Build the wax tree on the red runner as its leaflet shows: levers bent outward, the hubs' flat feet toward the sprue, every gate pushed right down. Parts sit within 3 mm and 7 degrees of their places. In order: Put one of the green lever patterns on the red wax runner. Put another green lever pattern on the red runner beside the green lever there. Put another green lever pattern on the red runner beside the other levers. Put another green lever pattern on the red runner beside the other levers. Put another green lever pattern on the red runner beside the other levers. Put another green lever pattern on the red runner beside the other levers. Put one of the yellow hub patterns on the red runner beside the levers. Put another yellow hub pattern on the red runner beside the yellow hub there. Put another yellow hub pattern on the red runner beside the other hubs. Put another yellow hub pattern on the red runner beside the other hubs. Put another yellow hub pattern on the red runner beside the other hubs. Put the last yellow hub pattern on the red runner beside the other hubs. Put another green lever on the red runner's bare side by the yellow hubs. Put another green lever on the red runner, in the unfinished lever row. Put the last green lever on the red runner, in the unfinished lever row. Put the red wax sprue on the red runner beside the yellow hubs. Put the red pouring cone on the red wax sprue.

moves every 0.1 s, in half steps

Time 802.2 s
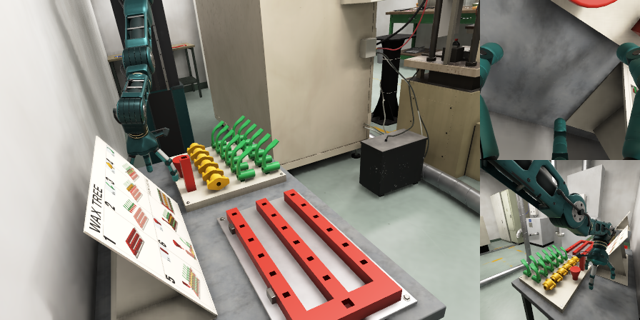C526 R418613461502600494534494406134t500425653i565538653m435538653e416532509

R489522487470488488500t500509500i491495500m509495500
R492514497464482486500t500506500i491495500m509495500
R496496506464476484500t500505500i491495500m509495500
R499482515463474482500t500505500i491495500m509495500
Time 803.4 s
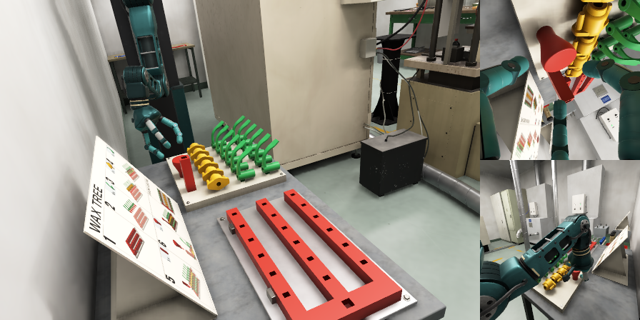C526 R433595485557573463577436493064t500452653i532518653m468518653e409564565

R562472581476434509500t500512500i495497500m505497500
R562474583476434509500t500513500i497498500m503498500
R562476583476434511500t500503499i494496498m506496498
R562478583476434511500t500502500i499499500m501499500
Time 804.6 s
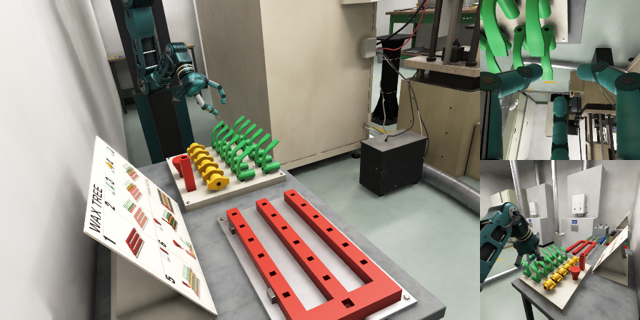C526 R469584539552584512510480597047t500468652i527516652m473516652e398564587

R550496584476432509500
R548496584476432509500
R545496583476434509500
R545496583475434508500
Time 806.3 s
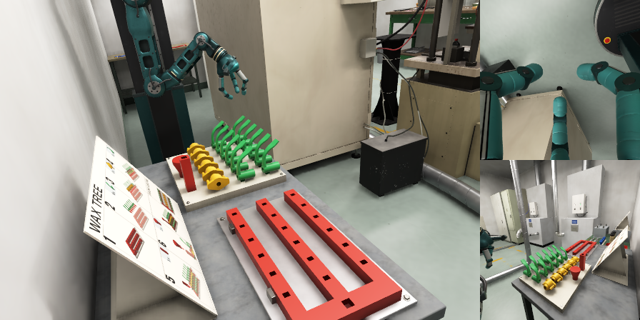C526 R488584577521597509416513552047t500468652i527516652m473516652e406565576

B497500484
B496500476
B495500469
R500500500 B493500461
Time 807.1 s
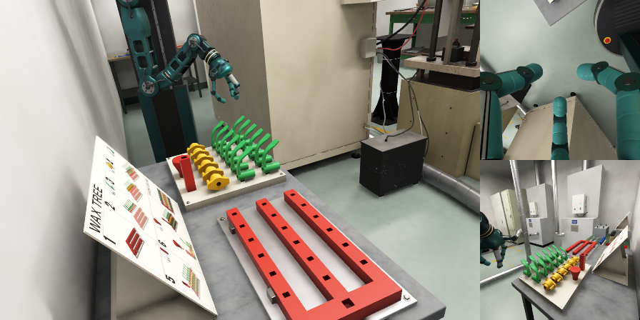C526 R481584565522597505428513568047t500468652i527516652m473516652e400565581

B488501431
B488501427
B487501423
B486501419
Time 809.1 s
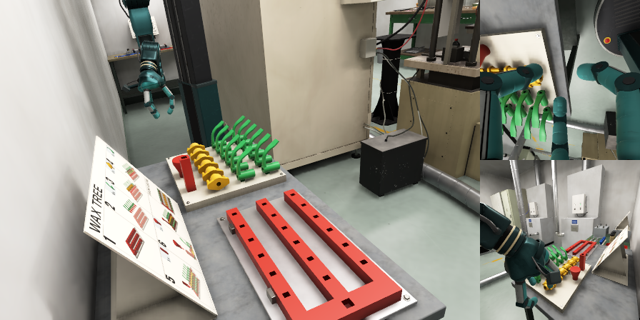C526 R414584537514597482532513594047t500468652i527516652m473516652e394565616

B493501458
B494501465
R502500499 B495501472
B496501479
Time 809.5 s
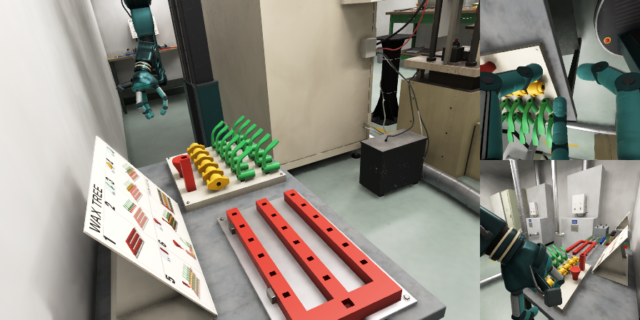C526 R408584538512597481541513590047t500468652i527516652m473516652e396565620

B498501487
R500500500
B498501497
B494501494
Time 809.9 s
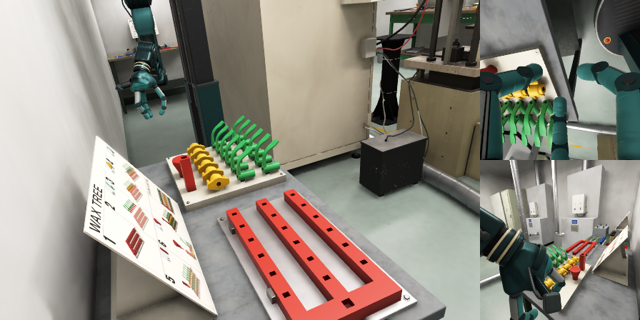C526 R407584539512597481543513590047t500468652i527516652m473516652e397565620

B490501490
B486501486
B482501483
B477501479
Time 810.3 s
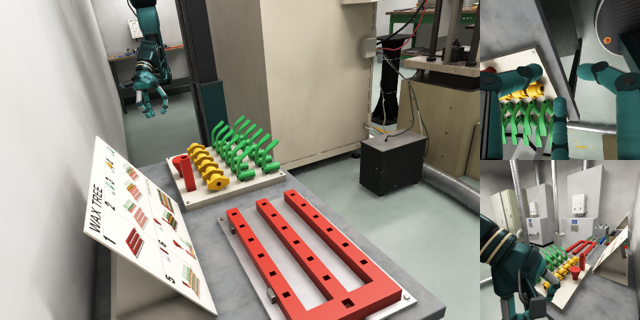C526 R408584542511597480547513587047t500468652i527516652m473516652e401565624

B473501476
B469501471
B466501467
B462502463
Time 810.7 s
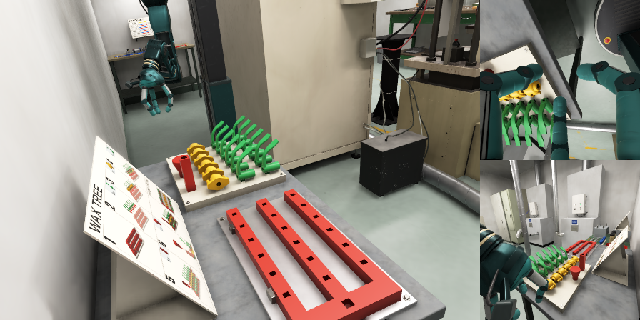C526 R412584548509597479555513582047t500468652i527516652m473516652e413565629

B458502459
R500500500 B454502455
B451502452
B448502448
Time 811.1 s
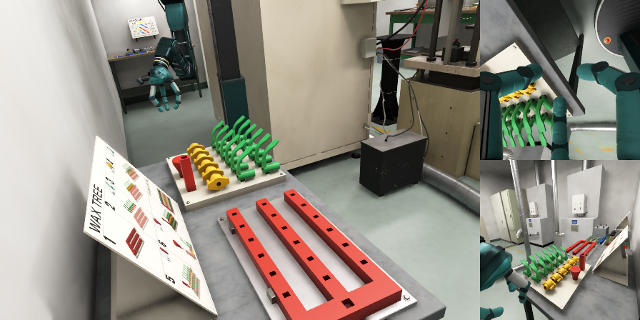C526 R418584555506597478565513575047t500468652i527516652m473516652e431565636

B444503444
B441503439
B438503436
B437504434
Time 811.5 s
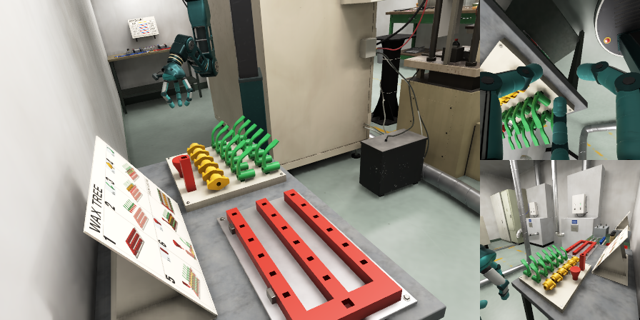C526 R430584565502597477578513561047t500468652i527516652m473516652e455565642

B434504430
B431505428
B429505427
R502500499 B428505425
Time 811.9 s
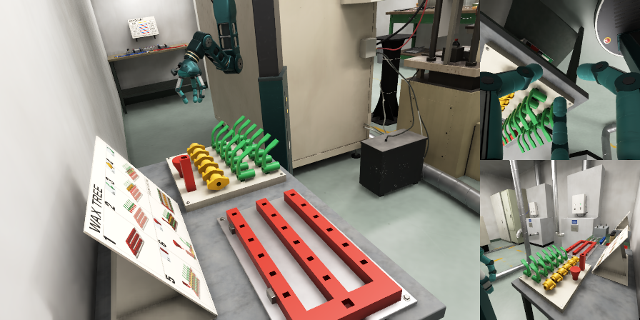C526 R444584572497597477589513543047t500468652i527516652m473516652e484565642

B426505423
R499500498 B424506421
B423506419
B422506419
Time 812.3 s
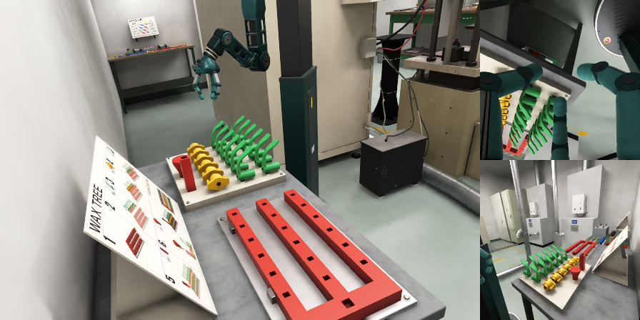C526 R461584577492597479597513521047t500468652i527516652m473516652e516565636

B421506418
R499500498 B421506418
B421507418
B421507417
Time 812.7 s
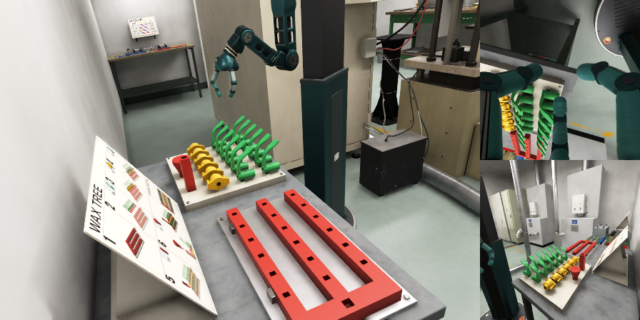C526 R478583578487597481599513500047t500468652i527516652m473516652e547565622

B420507418
B421506420
B421506421
B422506420
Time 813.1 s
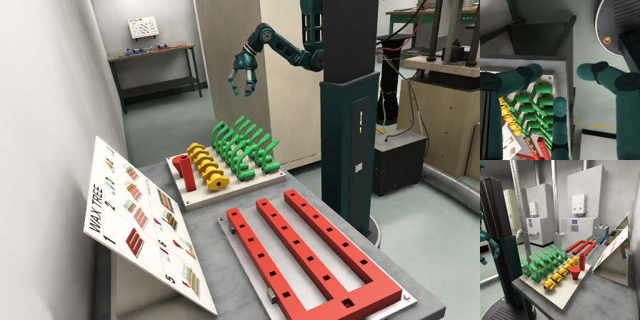C526 R496584575483597485596513476047t500468652i527516652m473516652e574565601

B423506421
B425506423
B426506425
B428505428
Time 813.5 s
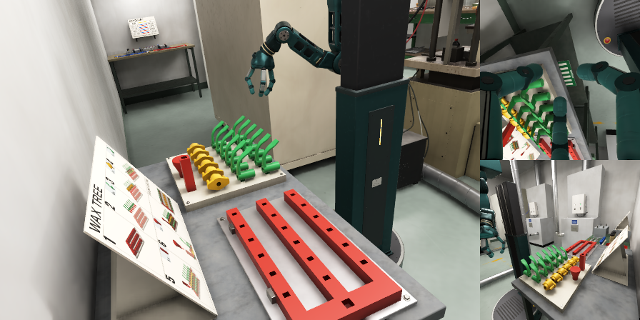C526 R514584567480597490587513452047t500468652i527516652m473516652e594565575

B430505430
B432505432
B434504433
B437504438
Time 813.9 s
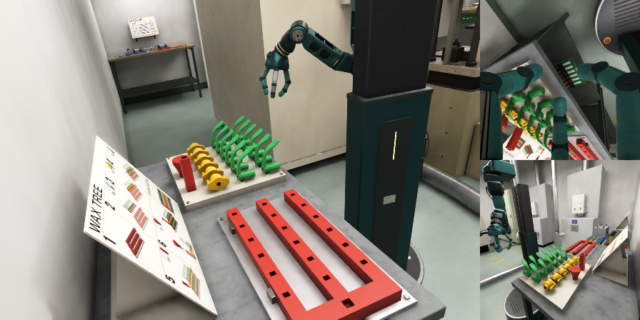C526 R526584557478597494575513435047t500468652i527516652m473516652e606565548

B439504439
B442503442
B445503447
B448503449
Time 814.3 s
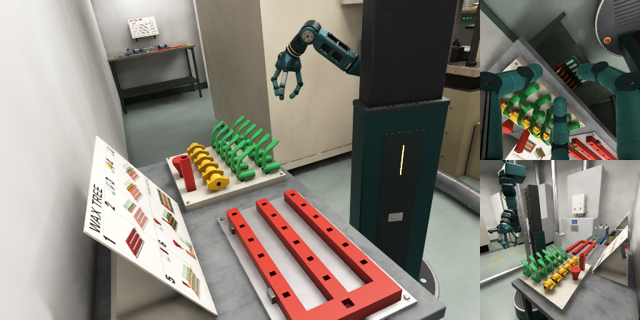C526 R535584547477597498563513423047t500468652i527516652m473516652e612565523

R498500501 B451502452
B455502456
B459502459
B462501463
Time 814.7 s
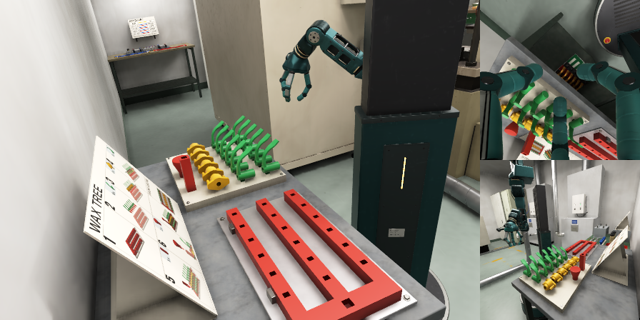C526 R540583538477597501551513415047t500468652i527516652m473516652e614565504

B466501469
B470501472
B474501475
B478500480
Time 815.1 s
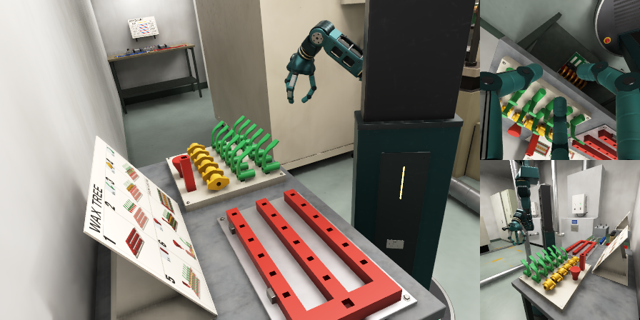C526 R542583532477597503545513412047t500468652i527516652m473516652e613565490

B482500484
R498502501 B486500487
B491500489
B495500493
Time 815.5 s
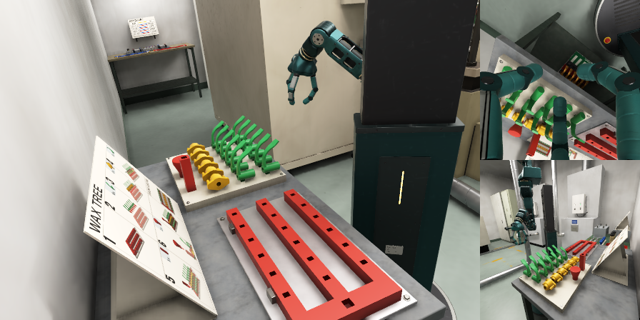C526 R543584528478597504541513410047t500468652i527516652m473516652e612565484

B498500497
B500500502
B501500507
B500500513
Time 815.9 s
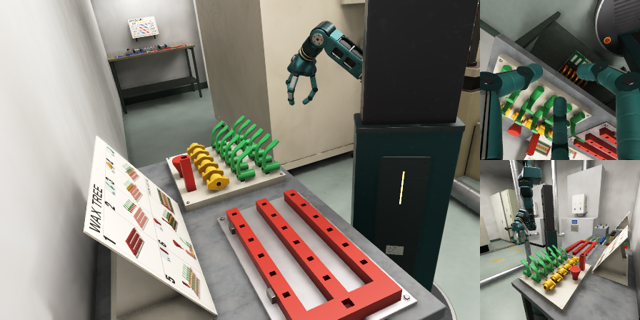C526 R542584528478597503542513410047t500468652i527516652m473516652e612565484

B500500519
B500500526
B500500531
B500500536
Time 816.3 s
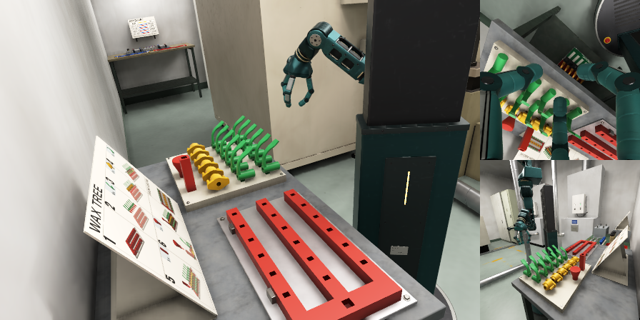C526 R538584523477597502548513413047t500468652i527516652m473516652e611565484

R500500500 B500500541
B500500546
B500500551
B500500556
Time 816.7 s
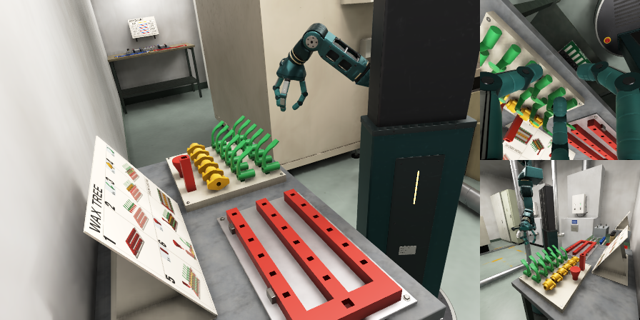C526 R531584515477597499559513420047t500468652i527516652m473516652e608565485

B500500560
B499500563
B499500567
R499500498 B500500571
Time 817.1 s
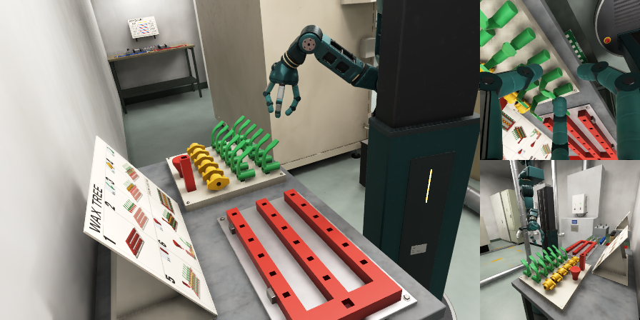C526 R523584499478597494574513434047t500468652i527516652m473516652e605565485

B500500574
B500500577
B499500580
B500500583
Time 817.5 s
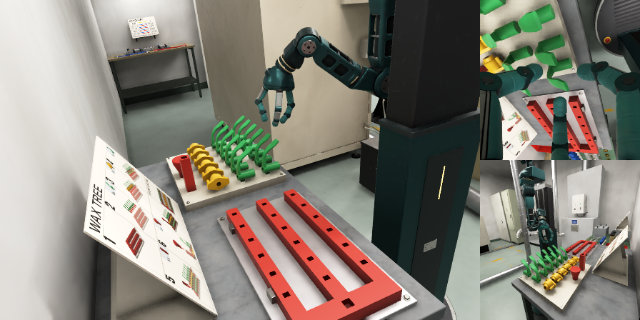C526 R518584480480597490587513452047t500468652i527516652m473516652e601565485

B500500585
B500500587
B499500589
B499500590
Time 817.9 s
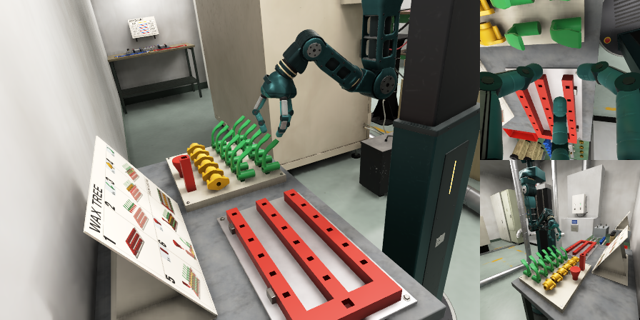C526 R517584461483597486595513472047t500468652i527516652m473516652e596565484

B500500591
B500500592
B500500592
B499500592
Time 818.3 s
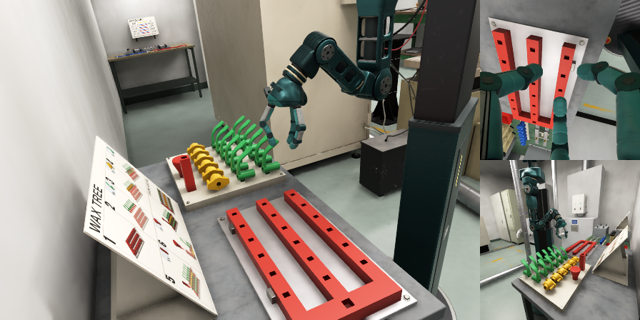C526 R522584436488597481599513501047t500468652i527516652m473516652e592565481

B500500591
B500500591
B500500590
B499500589
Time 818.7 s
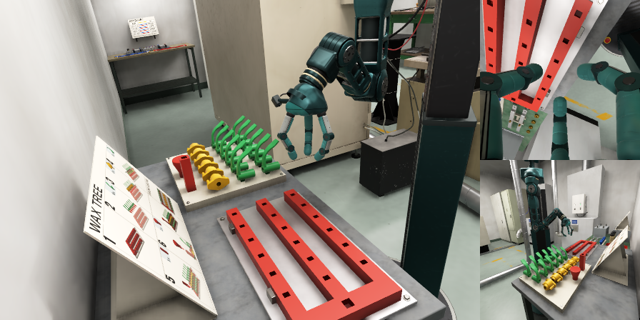C526 R533584416493597479596513526047t500468652i527516652m473516652e588565477

B499500587
B500500585
B500500582
B500500580
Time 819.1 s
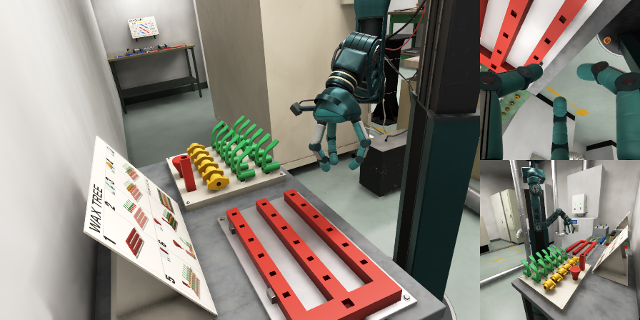C526 R547584400498597478587513548047t500468652i527516652m473516652e586565473

B500501576
B500501574
B499501570
B499501566
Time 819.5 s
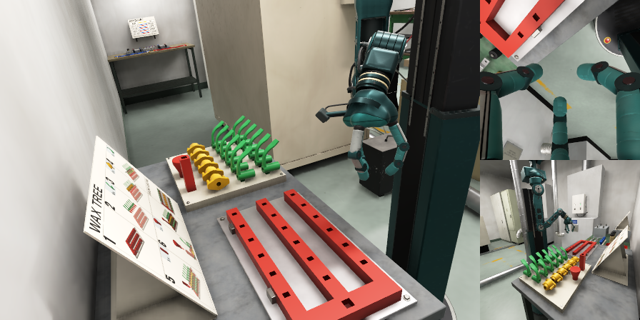C526 R562584389503597478575513565047t500468652i527516652m473516652e585565469

B500501562
B500501558
B500501554
B500501549
